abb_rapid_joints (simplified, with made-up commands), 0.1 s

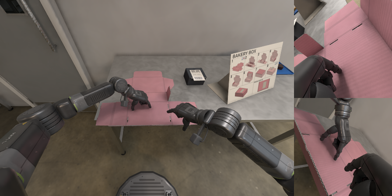R joints 14 49 -28 136 39 -63 15, 364 -139 903, 18 12 -98, 75 62 22, 64, tips 15 -7 124, 15 101 125, 6 44 74, -10 41 66, -22 39 60. L joints 62 26 -75 77 86 -55 -39, 498 33 815, 0 1 -100, -19 98 1, 62, tips 15 5 124, 15 -100 125, 6 -44 74, -10 -40 66, -22 -39 59. Torso joints 309. Base. Head 0 48. Camera 79 0 1397, 65 0 -76, 0 -100 0
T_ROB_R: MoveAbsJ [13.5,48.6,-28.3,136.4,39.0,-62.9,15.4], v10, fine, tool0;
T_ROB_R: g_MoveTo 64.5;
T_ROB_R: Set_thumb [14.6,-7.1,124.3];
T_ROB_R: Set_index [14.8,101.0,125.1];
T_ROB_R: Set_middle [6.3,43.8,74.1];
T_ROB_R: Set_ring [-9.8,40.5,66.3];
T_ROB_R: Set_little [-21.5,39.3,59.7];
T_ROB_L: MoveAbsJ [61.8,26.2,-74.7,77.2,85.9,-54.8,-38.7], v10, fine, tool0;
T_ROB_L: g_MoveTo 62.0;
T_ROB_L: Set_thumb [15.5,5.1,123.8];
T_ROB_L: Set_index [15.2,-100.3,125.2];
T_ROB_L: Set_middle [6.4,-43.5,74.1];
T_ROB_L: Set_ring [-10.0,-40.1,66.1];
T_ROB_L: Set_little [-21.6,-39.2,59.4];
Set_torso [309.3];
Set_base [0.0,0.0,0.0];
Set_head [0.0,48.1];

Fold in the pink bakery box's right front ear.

T_ROB_R: MoveAbsJ [11.3,67.3,-24.9,131.6,70.8,-48.4,-10.1], v800, fine, tool0;
T_ROB_R: g_MoveTo 65.1;
T_ROB_R: Set_thumb [15.0,-7.5,124.0];
T_ROB_R: Set_index [14.8,100.9,125.2];
T_ROB_R: Set_middle [6.3,43.7,74.1];
T_ROB_R: Set_ring [-9.8,40.5,66.4];
T_ROB_R: Set_little [-21.3,39.3,59.7];
T_ROB_L: MoveAbsJ [61.9,24.9,-76.7,75.4,83.8,-55.9,-37.3], v150, fine, tool0;
T_ROB_L: g_MoveTo 47.0;
T_ROB_L: Set_thumb [15.2,4.6,123.9];
T_ROB_L: Set_index [15.6,-88.0,127.2];
T_ROB_L: Set_middle [6.4,-43.7,74.0];
T_ROB_L: Set_ring [-10.0,-40.1,66.0];
T_ROB_L: Set_little [-21.2,-39.1,59.4];
Set_base [0.1,0.2,0.0];
Set_head [-0.2,47.9];
